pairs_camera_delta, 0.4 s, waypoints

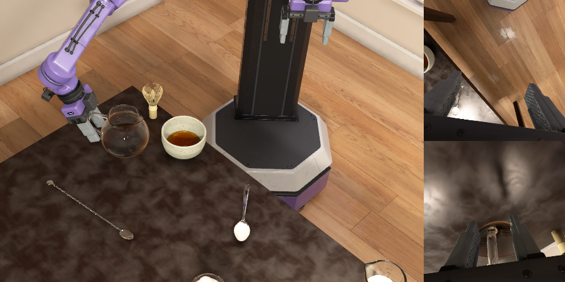R -306 -29 1866, 37 69 62, 19 -71 68, 45. L 227 -257 1730, -5 69 73, 100 3 3, 94. Camera 1398, 5 -69 -73

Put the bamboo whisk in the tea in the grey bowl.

R: position x=-2 y=-6 z=-5 rotation rx=-0.3 ry=-0.1 rz=+0.1 | L: position x=+0 y=+0 z=+0
